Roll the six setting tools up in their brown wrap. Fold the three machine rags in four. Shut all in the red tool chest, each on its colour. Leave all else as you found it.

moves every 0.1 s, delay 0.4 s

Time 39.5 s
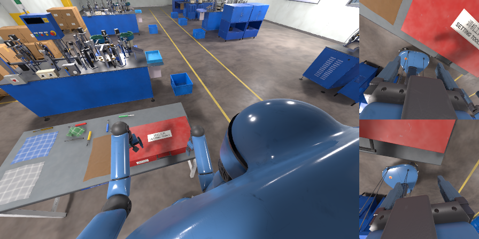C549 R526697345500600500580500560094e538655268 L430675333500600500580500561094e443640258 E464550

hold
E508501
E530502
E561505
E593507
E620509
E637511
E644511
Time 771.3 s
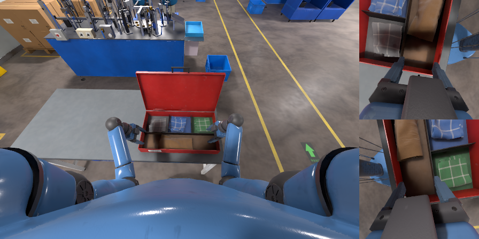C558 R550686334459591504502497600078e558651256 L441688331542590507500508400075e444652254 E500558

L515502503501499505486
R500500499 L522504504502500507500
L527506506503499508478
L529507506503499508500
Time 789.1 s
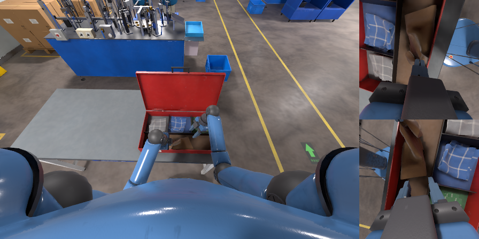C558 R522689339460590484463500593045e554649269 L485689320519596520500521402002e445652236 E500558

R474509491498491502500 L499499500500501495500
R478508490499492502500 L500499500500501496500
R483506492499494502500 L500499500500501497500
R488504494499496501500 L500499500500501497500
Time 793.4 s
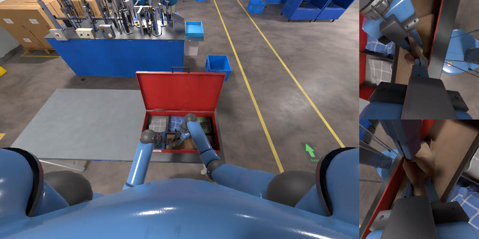C558 R495705329462587469440502580032e546647272 L484689321534592520499521402002e445651233 E500558

hold
R500500500500500500493
hold
R500500500500500500497
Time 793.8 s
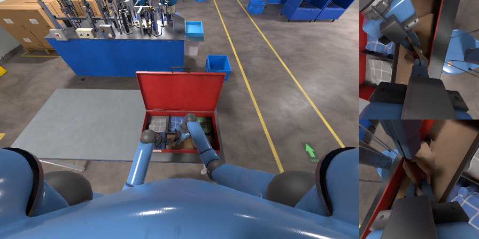C558 R495705329462587469440502580019e546647272 L484689321534592520499521402002e445651233 E500558

hold
hold
hold
R500500500500500500497
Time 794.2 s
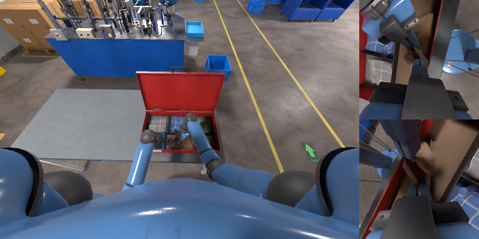C558 R495705329462587469440502580012e546647273 L484689321534592520499521402002e445651233 E500558

hold
R500500499500500500497
hold
hold
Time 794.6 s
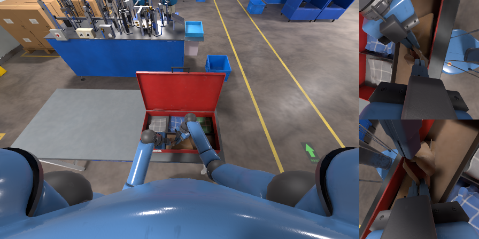C558 R495705329462587469440502580005e546647273 L484689321534592520499521402002e445651233 E500558

hold
hold
hold
hold
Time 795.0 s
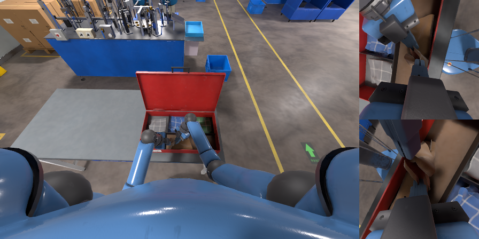C558 R495705329461587469440502580003e546647273 L484689321534592520499521402002e445651233 E500558

hold
hold
hold
hold
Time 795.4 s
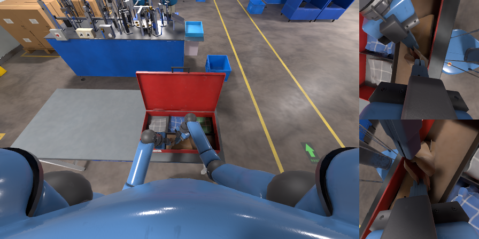C558 R495705329461587469440502580003e546647273 L484689321534592520499521402002e445651233 E500558

hold
L500500500500500500519
hold
hold
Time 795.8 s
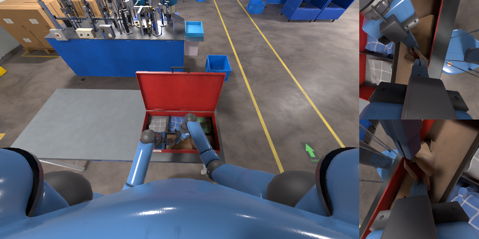C558 R495705329461587469440502580003e546647273 L484689321534592520499521402002e445651233 E500558

hold
hold
hold
hold
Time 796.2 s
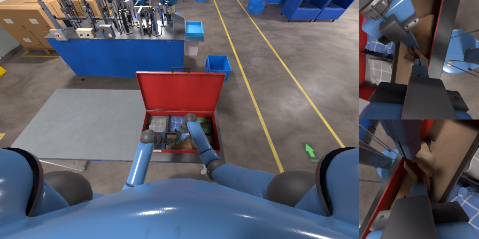C558 R495705329461587469440502580003e546647273 L484689321534592520499521402002e445651233 E500558

hold
hold
R501497500500501499500 L496494499500500500505
R501494501501502498500 L492489498500500499514
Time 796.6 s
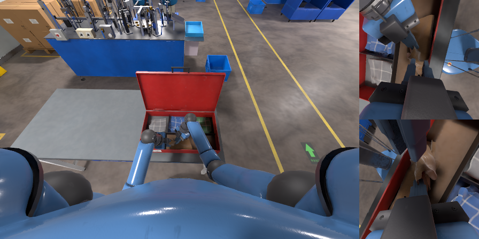C558 R495705329462587469440502580003e546647273 L484689321534592520499521402021e445651233 E500558

R501492501502503496500 L489486498500501498500
R501491501502504495500 L487486498500501498517
R501492501502505495500 L486491499
R501493502503505495500 L485497501499500499506
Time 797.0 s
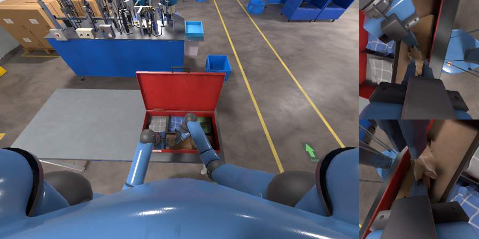C558 R496704329462587469441502580003e546647272 L483687320534592520500521402021e445651233 E500558

R501493502503504496500 L485499503499500498500
R501493501503505496500 L485500504498500498505
R501494500503505495500 L485501505498500499500
R501494500503505495500 L485502505498500499506
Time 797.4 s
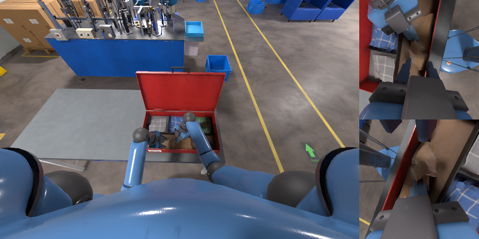C558 R496701329467591475446504584003e546648271 L477683320537591519499521402048e447651232 E500558

R500494499503505496500 L485502505
R500494499502505496500 L485501506498500499505
R501494499502505495500 L486502507498501499500
R501494499503505495500 L487502507498501499503
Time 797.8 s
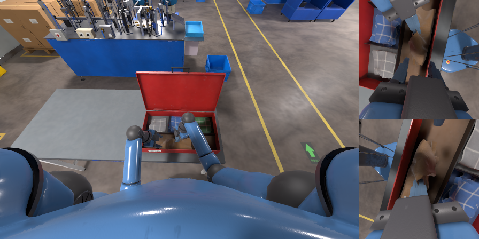C558 R497699330472594481453503588003e546649268 L470683322540590517500518402059e448652234 E500558

R501495499503505496500 L487502506
R500495499503505497500 L487502505499500500500
R500494498504505497500 L488501505498500500500
R500494499504505497500 L488502505498500500504
